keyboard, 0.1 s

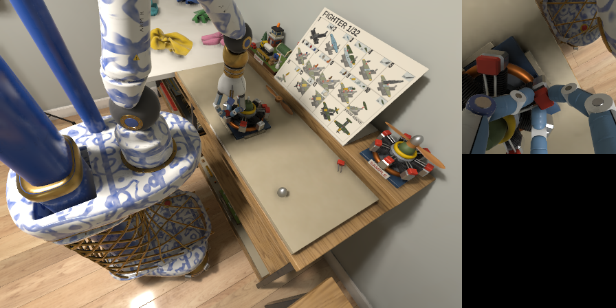R 46 518 576, 0 100 0, -84 0 54, 17, tips 0 -14 146, 17 10 146, -13 8 146. Base. Camera 1451, 8 80 60, 99 -10 0

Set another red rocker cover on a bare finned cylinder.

> f1 x15
